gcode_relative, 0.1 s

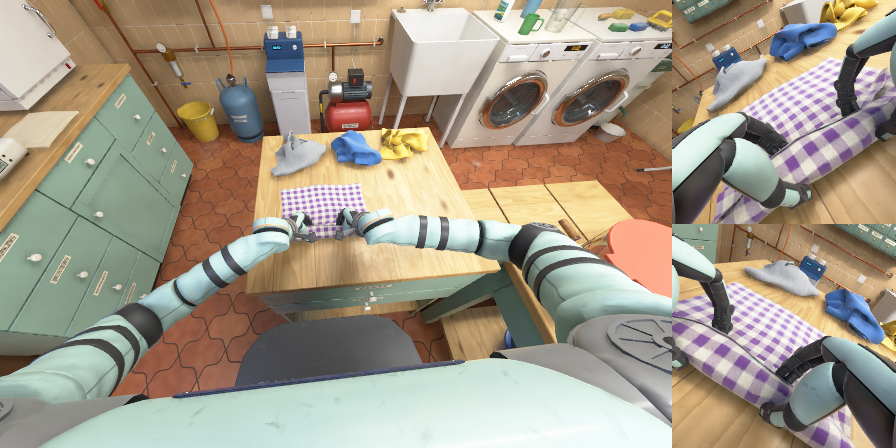R 441 -59 837, 0 34 -94, 100 0 0, 31, tips 13 19 104, 18 62 105, 4 64 105. L 441 35 836, 0 -34 -94, -100 0 0, 38, tips 13 -13 105, 18 -63 105, 3 -65 105. Base. Head -6 54. Camera 96 -7 1425, 53 -6 -85, -10 -100 1

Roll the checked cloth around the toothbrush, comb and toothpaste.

T1 G91 G1 X0.0 Y0.0 Z0.0 A0.0 B0.0 C0.0 S13.9
T1 M100 (thumb) 0.0 1.7 0.9
T1 M100 (index) 0.0 -1.1 0.7
T2 G91 G1 X-1.0 Y0.1 Z0.0 A0.0 B0.0 C0.0 S18.3
T2 M100 (thumb) 0.0 -1.1 -1.1
T2 M100 (index) 0.0 1.7 -0.1
T2 M100 (middle) 0.0 2.2 -0.1
